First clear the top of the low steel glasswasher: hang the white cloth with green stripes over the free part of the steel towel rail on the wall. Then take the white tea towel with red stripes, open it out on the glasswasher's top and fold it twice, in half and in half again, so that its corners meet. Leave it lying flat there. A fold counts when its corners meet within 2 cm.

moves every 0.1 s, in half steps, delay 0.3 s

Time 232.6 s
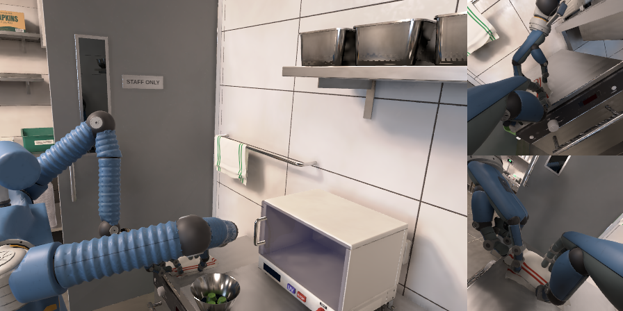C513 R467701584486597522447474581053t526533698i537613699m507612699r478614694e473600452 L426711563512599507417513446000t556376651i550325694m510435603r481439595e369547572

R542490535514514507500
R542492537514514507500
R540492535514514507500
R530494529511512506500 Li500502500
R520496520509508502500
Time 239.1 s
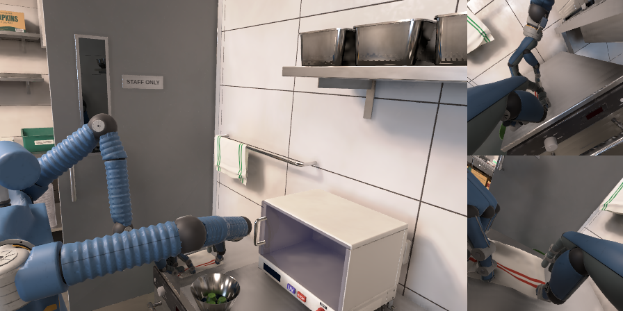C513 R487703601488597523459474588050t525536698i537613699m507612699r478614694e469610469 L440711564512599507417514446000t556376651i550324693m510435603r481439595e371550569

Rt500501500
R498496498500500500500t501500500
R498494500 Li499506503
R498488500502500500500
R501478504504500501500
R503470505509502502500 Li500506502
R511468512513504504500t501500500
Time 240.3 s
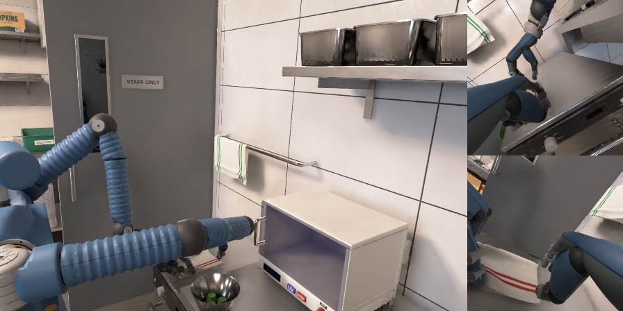C513 R490696605486593534463463586050t526537698i537613699m507612699r478614694e470612465 L440711564513599507417514446000t556376651i550325694m510435603r481439595e371550569

hold
L494504499
Li499504502
R498498498
R500502498496500499500 Li499504502
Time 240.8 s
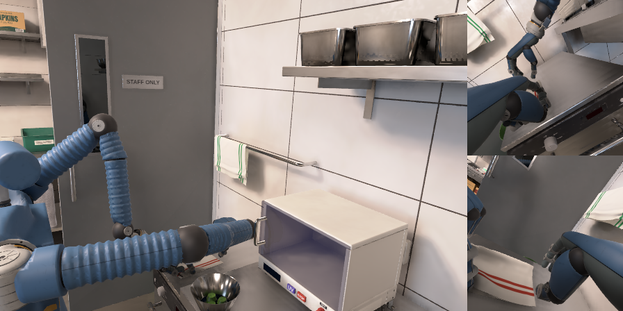C513 R491695606485592537465461585050t526537698i537613699m507612699r478614694e471614464 L439711564512599507417514446000t556376651i550325693m510435603r481439595e371550569

R502510498491500498500
R504518499487500494500
R506524499482500493500
R506522499484500493500 Li500503501
R504516499486500493500
hold
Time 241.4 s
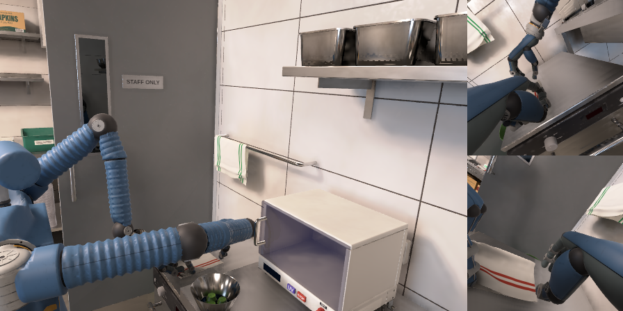C513 R492699605487595530464467587050t526537698i537613699m507612699r478614694e469613469 L439711564513599507417514447000t556376651i550325694m510435603r481439595e371549569

R500500500495500497500
hold
Li499503501
R496498499
hold
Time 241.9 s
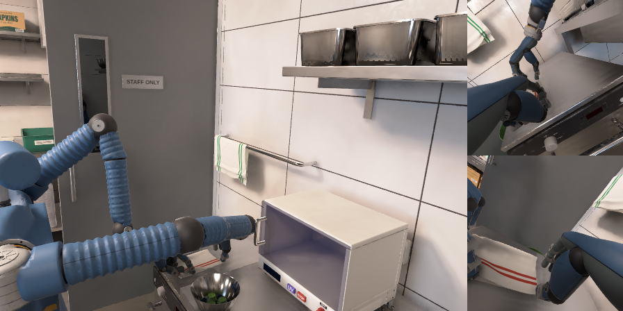C513 R493702605490597524463474589050t526537698i537613699m507612699r478614694e467612473 L439711564512599507417514446000t556376651i550325694m510435603r481439595e371549569

hold
Li499503500
R496502499
R496504499502500500500
R495508497
Li500503502
R498502498500502500500
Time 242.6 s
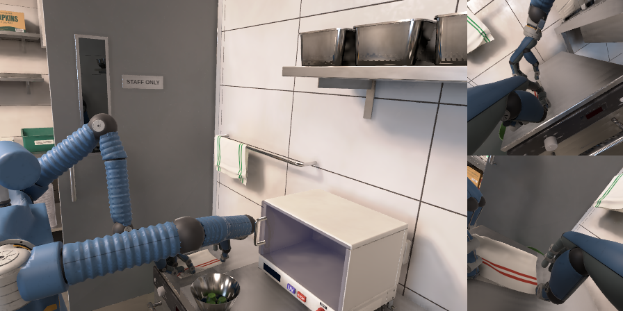C513 R493702605490597524463474589050t526537698i537613699m507612699r478614694e467613473 L439712564512599507417514447000t556376651i550324692m510435603r481439595e371549570

hold
R496500501
hold
Li499503502
Rt500499500
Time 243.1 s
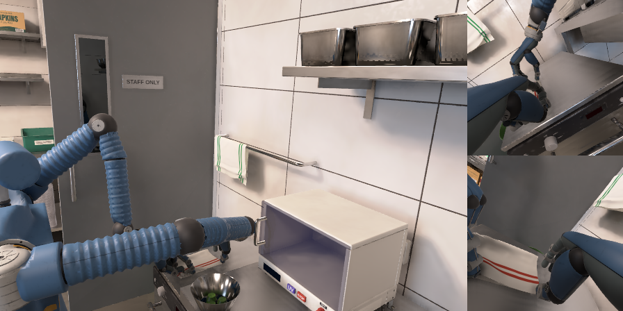C513 R493703604490597524463474589049t526538698i537613699m507612699r478614694e467613472 L439711564512599507417514446000t556376651i550324693m510435603r481439595e371549570

hold
R498498498
Rt500498500 Li500503501
hold
R495500497
R493498493
R490498490
R487498488
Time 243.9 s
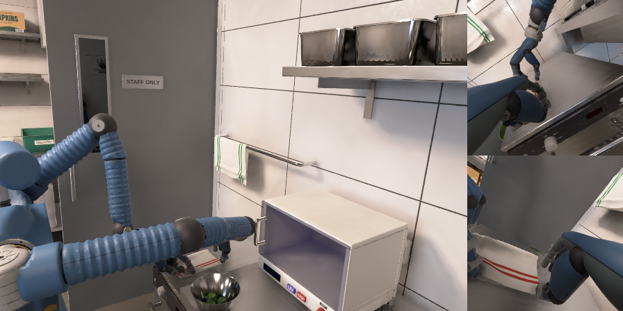C513 R493703604490597524463474589049t526537698i537613699m507612699r478614694e468613472 L439711564513599507417514447000t556376651i550324694m510435603r481439595e371549570

R487498488t501498500 Li500503500
R487498488t501498501
R486498491
R486498491
R490500492
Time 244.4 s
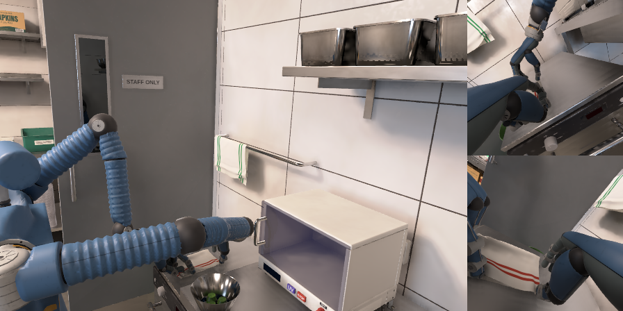C513 R491703602490597524463474589050t526537697i537613699m507612699r478614694e469610469 L439711564512599507417514446000t556376651i550324693m510435603r481439595e371550570

R493500493t502498500
Li499504502
hold
hold
Rt501498501
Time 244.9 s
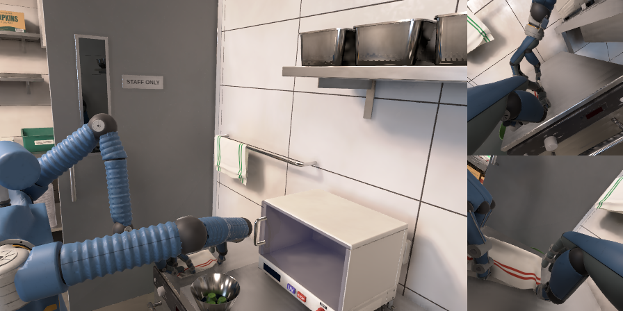C513 R490703601491597524463474589049t526537698i537613699m507612699r478614694e470609467 L439711564512599507417514446000t556376651i550324692m510435603r481439595e371549570

Li500504502
R498498500
R501500504
R504500507
R506498511t500498500
R509498515
R511498516t498499499
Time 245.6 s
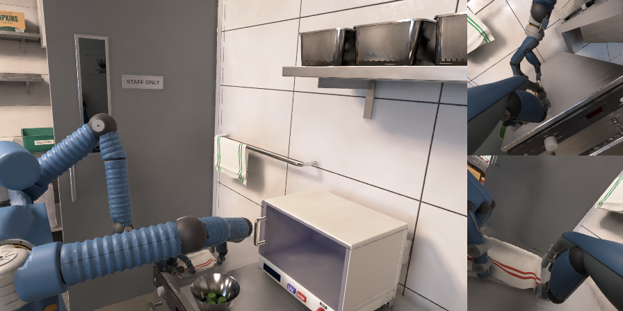C513 R490703601490597524463474589050t528537699i537613699m507612699r478614694e469609468 L439711564512599507417514446000t556376651i550324693m510435603r481439595e371549569

R509498515t498499500
R508498511
R505498507t498500500 Li499504501
R501498504
hold
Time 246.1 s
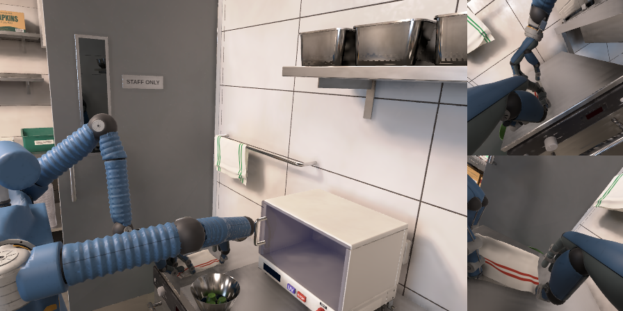C513 R493703604490597524463474589051t527536698i537613699m507612699r478614694e468612472 L439711564512599507417514446000t556376651i550324694m510435603r481439595e371549569

hold
hold
R496488499
R493480495
R482474489t501500500
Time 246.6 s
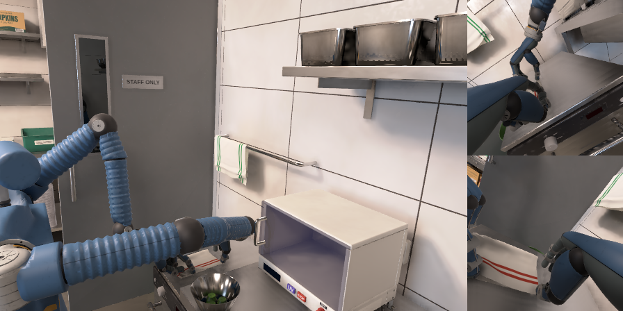C513 R493703605490597524463474589050t526536698i537613699m507612699r478614694e467613473 L439711564512599507417514446000t556376651i550324693m510435603r481439595e371549569

R470476482
R458484474500498500500t501501500
R455494470
R464506474
R476512484
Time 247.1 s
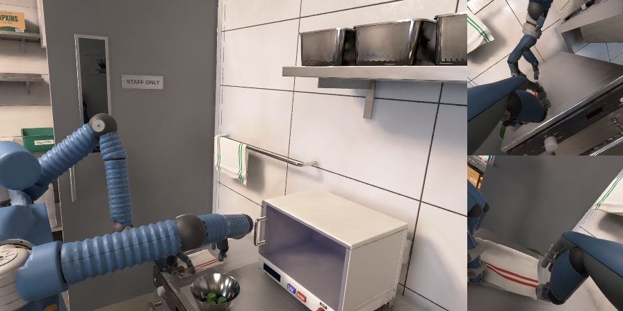C513 R489699602491597524463474589050t526536698i537613699m507612699r478614694e469606467 L439711564512599507417514447000t556376651i550324693m510435603r481439595e371549570

hold
R494502499
Li500503502
hold
hold
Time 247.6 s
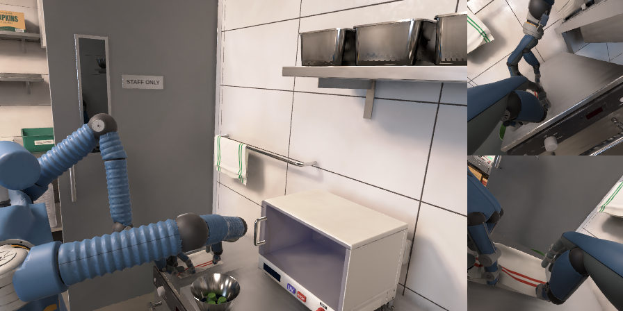C513 R484701599490596525463474589050t526537698i537613699m507612699r478614694e471605463 L439711564512599507417514446000t556376651i550325693m510435603r481439595e371549570

hold
R498502500
R498508500
R498512500
R498512500
R498508500500500498500 Li500503501
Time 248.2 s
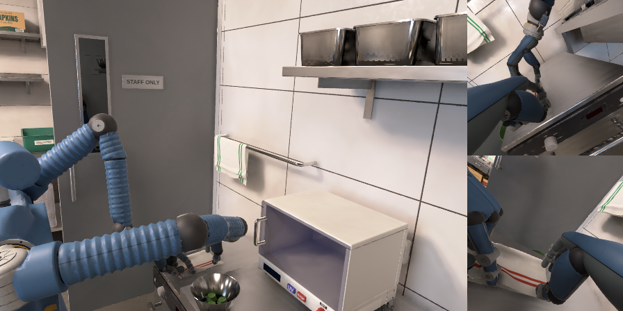C513 R484702599490597524463474589050t526537698i537613699m507612699r478614694e471606463 L439711564513599507417514446000t556376651i550324694m510435603r481439595e371549570

Rt500499500
R498504500t500498500
R498502498t500497501 Li500503500
hold
Rt499496501
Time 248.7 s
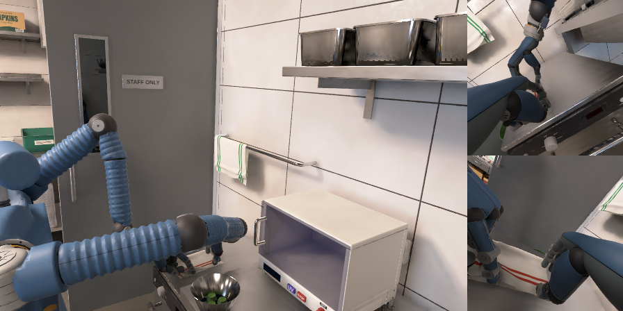C513 R484703599491597523462475589048t527539697i537613699m507612699r478614694e470606464 L439711564512599507417514446000t556376651i550324694m510435603r481439595e371550570

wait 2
R498504500t499495501 Li499504502
R502502502
R507504503
R511504504
R514504507
